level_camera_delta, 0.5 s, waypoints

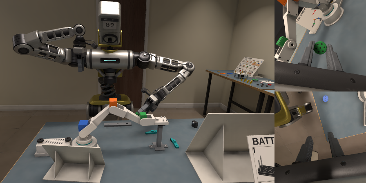R -310 186 1027, 0 100 0, 8 0 -100, 35. L 23 392 909, -62 29 -73, -26 80 54, 27. Base. Camera 513, 1 28 96, 100 -4 0

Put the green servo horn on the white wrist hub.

R500500499 L510475455442476463490 B500500500
